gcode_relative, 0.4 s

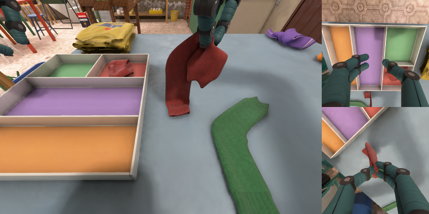R 383 -72 155, 0 0 -100, 82 -57 0, 0, tips 0 -8 144, 12 7 146, -12 7 146. L 410 272 138, 1 0 -100, 100 -3 1, 30, tips 0 24 146, 12 -23 147, -12 -22 147. Base. Head 0 49. Camera 186 0 214, 66 0 -75, 0 -100 0

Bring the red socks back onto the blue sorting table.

T1 G91 G1 X25.6 Y-4.0 Z-21.8
T2 G91 G1 X0.0 Y0.0 Z0.0 A0.0 B0.0 C0.0 S30.2
